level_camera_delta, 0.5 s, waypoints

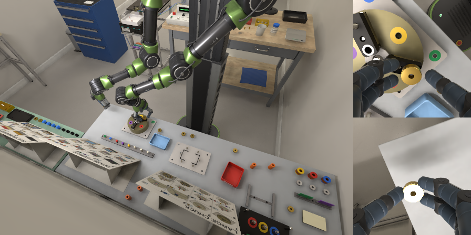R -546 893 753, 0 100 0, 82 0 -57, 17, tips 0 -18 145, 12 16 146, -12 16 146. L -245 867 625, 0 100 0, 97 0 25, 33, tips 0 25 145, 12 -25 147, -12 -24 146. Base. Camera 1808, -4 81 58, 100 4 0

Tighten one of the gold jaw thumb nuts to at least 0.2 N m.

R500500500500500500485t500508497i500493498m500491497 L499500501501399500501t500500500i500500500m500500500 B500500500
